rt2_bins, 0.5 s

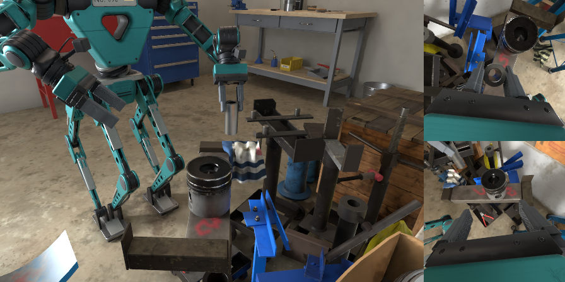R 525 -212 767, 40 62 -67, 84 -54 0, 94. L 570 114 716, 41 -27 -87, -55 -83 0, 40. Camera 1138 -429 1000, -69 57 -45, 64 77 0

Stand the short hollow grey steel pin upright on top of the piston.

0 128 128 128 128 128 128 0 155 49 119 129 128 86 174
